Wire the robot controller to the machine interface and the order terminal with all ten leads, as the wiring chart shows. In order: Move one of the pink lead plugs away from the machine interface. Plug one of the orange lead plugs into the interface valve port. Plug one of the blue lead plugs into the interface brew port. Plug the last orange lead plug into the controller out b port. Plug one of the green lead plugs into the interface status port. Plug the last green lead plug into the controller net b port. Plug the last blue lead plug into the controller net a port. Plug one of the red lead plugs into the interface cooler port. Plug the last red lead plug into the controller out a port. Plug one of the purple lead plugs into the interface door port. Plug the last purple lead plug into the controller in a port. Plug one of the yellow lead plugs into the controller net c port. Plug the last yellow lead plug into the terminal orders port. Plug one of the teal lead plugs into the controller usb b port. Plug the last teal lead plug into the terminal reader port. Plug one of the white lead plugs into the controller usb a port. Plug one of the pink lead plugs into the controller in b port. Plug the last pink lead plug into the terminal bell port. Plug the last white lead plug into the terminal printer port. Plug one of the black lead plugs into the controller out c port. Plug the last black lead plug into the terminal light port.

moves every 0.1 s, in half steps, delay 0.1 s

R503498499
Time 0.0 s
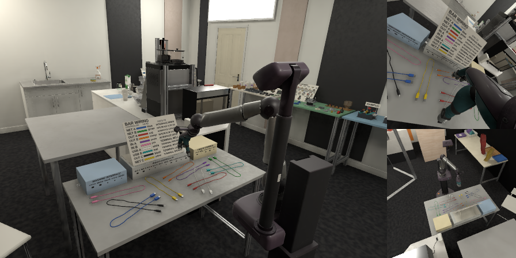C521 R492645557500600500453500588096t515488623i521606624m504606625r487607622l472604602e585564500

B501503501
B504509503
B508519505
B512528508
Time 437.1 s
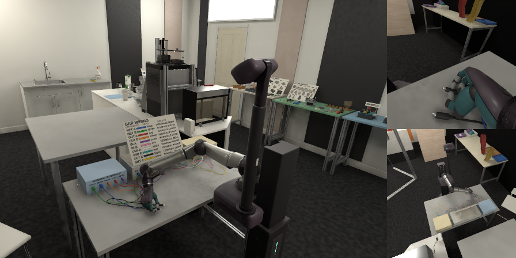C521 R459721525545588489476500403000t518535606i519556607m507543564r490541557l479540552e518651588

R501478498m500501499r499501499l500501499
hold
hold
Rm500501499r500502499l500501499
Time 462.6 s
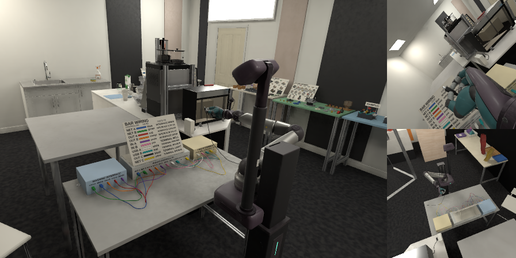C521 R519613644401511498499501600001t518535606i519556608m507545562r490543556l478542550e640603564

R462576496499510484500
R466580497498514481500
R465598495497518479500e343398487
R465618490496522471500e341424501
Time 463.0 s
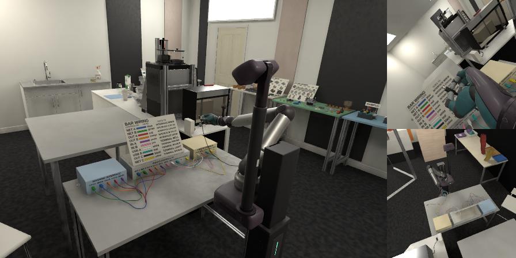C521 R511629644402521504505502600001t518535606i519556608m507545562r490543556l478542550e614578559

R473630492493524468500e349450512
R482628492494526466500e363470516
R492602494493520472500e385482511
R496574494494516480500e396486500
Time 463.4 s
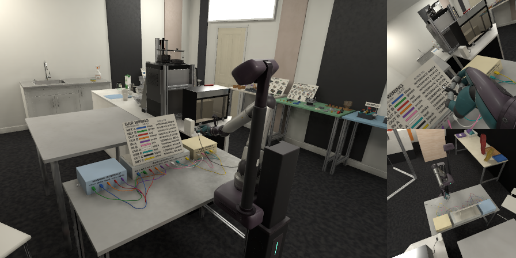C521 R507652643409538517519503598001t518535606i519556608m507545562r490543556l478542550e590572562

R499552497494512484500e397486490
R498546495495510487500e391490483
R499544497495510487500e388496479
R499544497494510489500e385504478
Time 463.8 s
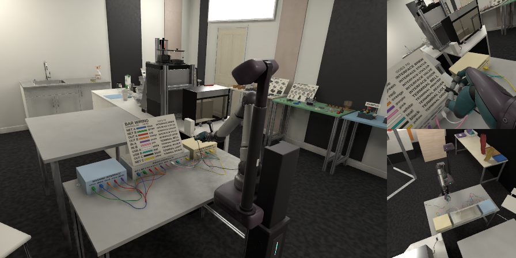C521 R506662643415547521526504596001t518535606i519556608m507545562r490543556l478542550e571570559

R499544497494510489500t502514492e381510476
R496544498495510487500t501512493i502487491e375518471
R496544498495510487500t502514492i503486490e374528468
R494544499495510487500t501513493i502487491e377536465
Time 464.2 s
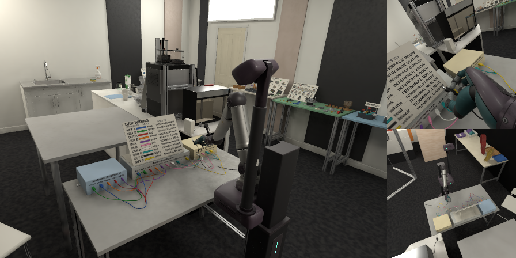C521 R506671643420554524532505595001t518535606i519556608m507545562r490543556l478542550e550573555

R494544499495510487500t502514492i503486490e384542466
R493544501495512487500t501515491e392548467
R491560505492516483500t501512493i502488492e378566463
R485588509487524476500t501511494i502490493e357596456
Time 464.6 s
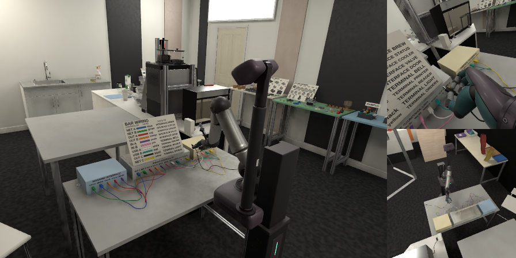C521 R504680643426561527539506592001t518534607i519556608m507545562r490543556l478542550e530581548

R474608514481530469500t501506497i501493496e359614457
R465610519478536466500t501508496i501492494e391606474
R461600526477538465500t501509495i502491494
R461586533474538466500t501511494i502489493e478548547
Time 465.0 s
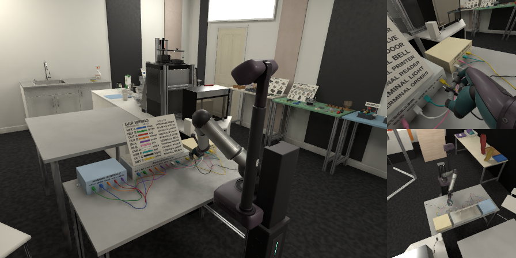C521 R500699646444577531556507583001t518534606i520556608m507545562r490543556l478542550e509599544

R461570537474536470500t501513493i501488491e509530581
R464554539475530473500t501514492i502486491e527522599
R470542532478522477500i503487491e530524593
R478530523482512483500e525524575
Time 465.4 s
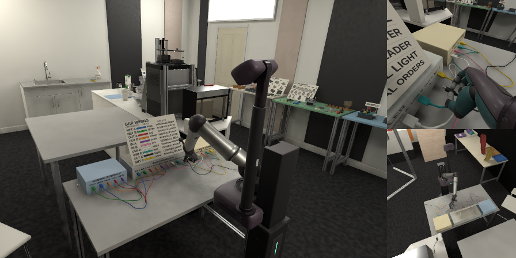C521 R493712653466590528573507568001t518534606i519556607m507545562r490543556l478542550e512604559

R489518515487506490500t502515491i503486490e519516550
Rt501512494i502489493e510508527
Rt500507497i501493496
Rt500506497
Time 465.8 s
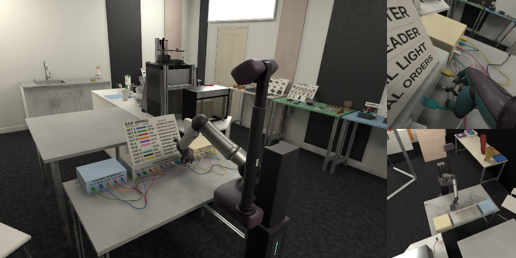C521 R491716655473594522576507564001t518534606i521556608m507545562r490543556l478542550e514606565

hold
Rt501506497i501494496
hold
hold
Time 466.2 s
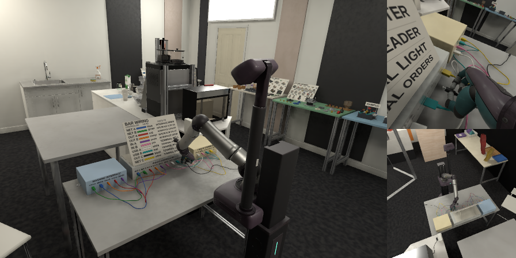C521 R491716655473594522576507564001t518534606i519556607m507545562r490543556l478542550e514606565

R506498501
hold
hold
hold
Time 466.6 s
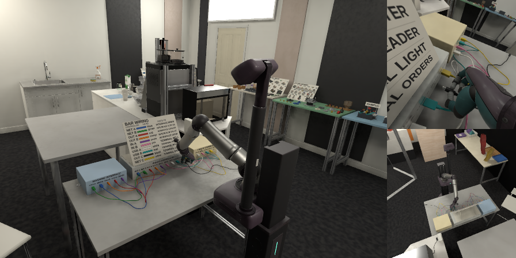C521 R492716655473594522576507564001t518534606i519555607m507545562r490543556l478542550e514606565

R503500499
hold
hold
R498498504498498499500
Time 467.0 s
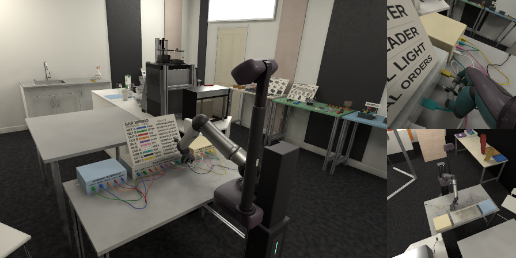C521 R492716655473594522576507565001t518534606i519555607m507545562r490543556l478542550e514606565

R491494509496494498500e513502519
R486494516496494498500e517504525
R484492519497494497500e518506528
R485496517e514508526
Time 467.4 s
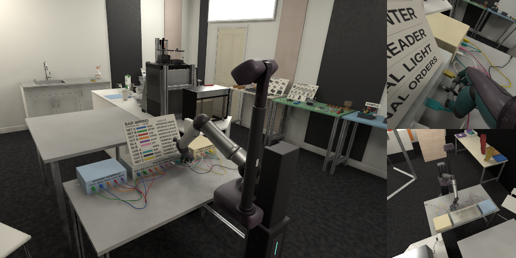C521 R489715657474594519574507567001t518534606i519555607m507545562r490543556l478542550e517606569

R489498515e511508523
R492500512e510508520
R495498511e509508518
R496498509
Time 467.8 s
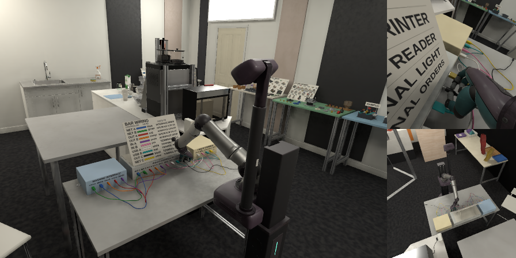C521 R488715660475595519574506567001t518534607i519555607m507545562r490543556l478542550e519607573

Rt500508496i501494497
R498498504t501510495i502492496
Rt502512494i502490495
Rt502513492i502489493
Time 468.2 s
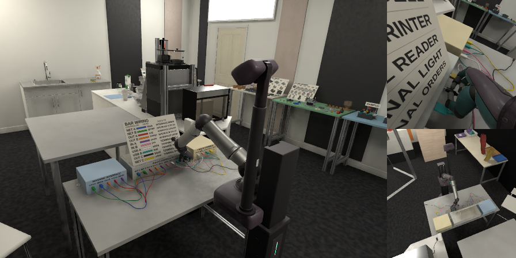C521 R487715660475595519574506567001t518534606i519556607m507545562r490543556l478542550e519608573

Rt502515491i502487492
Ri502486491
Rt502516490i501485490
Rt504522485i504480485
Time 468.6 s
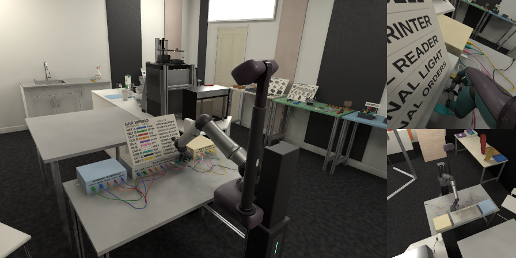C521 R487715660475595519574506567001t517535606i519556608m507545562r490543556l478542550e519608573

R500500500t505523484i505479484e507500508
Rt505525483i505478483e511498510
hold
R497498501i505478484
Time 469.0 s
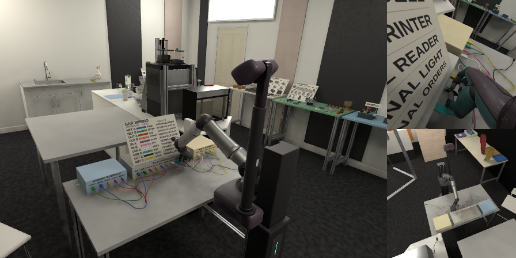C521 R487715660474595519574506567001t517535607i519556608m507545562r490543556l478542550e520607574

R495498502499504502500
R493498506499506502500
R490496507501508503500
R490496508
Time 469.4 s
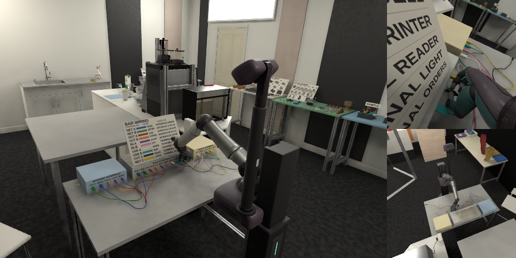C521 R487715660475595520576507565001t517535607i519556608m507545562r490543556l478542550e520608575

R488496512
hold
R492496507500500500500
hold
